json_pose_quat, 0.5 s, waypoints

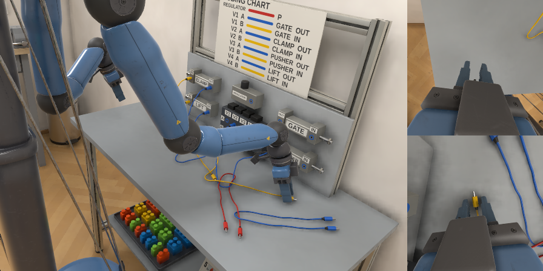R 583 -376 16, 18 -29 -94, -86 -51 0, 29. L 385 380 128, 34 -7 -94, -19 -98 0, 25. Base. Camera -245 -858 702, 59 65 -48, 77 -64 8
{"right": {"position": [0.583, -0.376, 0.016], "rotation": [0.085, 0.857, -0.485, 0.151], "gripper": 0.029}, "left": {"position": [0.385, 0.380, 0.128], "rotation": [0.017, 0.980, -0.095, 0.175], "gripper": 0.025}, "base": [0.000, 0.000, 0.000]}

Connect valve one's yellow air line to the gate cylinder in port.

{"right": {"position": [0.582, -0.376, 0.015], "gripper": 0.000}, "left": {"position": [0.386, 0.380, 0.128]}}
